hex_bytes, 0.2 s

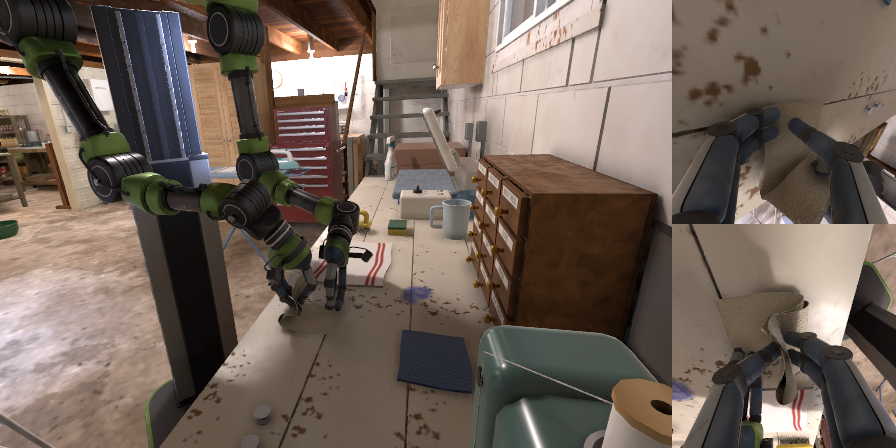R -104 381 664, 3 98 20, -98 -2 22, 0, tips 0 -9 147, 12 8 148, -12 7 147. L -29 416 692, -13 82 -56, -18 -57 -80, 8, tips 0 13 145, 12 -12 146, -12 -12 146. Camera 1278, -2 31 95, 100 5 0

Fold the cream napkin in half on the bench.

80271D8777CE83E803FFF8008008008008008008008008008087FC7EC800800800E24800800800800800800800800800
